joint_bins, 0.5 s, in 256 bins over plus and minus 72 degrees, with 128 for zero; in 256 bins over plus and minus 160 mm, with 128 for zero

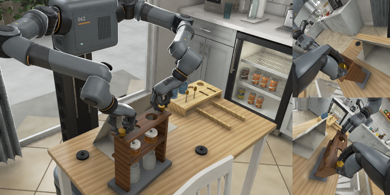R joints 73 70 -77 92 126 -57 -60, 586 -198 307, -1 0 -100, 10 100 0, 21, tips 17 26 123, 25 64 124, 6 64 124, -14 43 56. L joints 67 45 -62 89 111 -70 -60, 554 26 305, 0 0 -100, 33 94 0, 20, tips 20 -27 124, 25 -64 125, 6 -64 124, -14 -43 56. Torso joints 747. Base. Camera 1259 -703 937, -64 58 -51, 66 75 3

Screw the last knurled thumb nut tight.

128 128 128 128 128 128 127 76 122 104 135 129 141 131 128 142 132 128 128 128 128 128 128 129 128 129 129 76 130 152 135 128 114 132 128 113 133 128 128 128 128 128 128 128
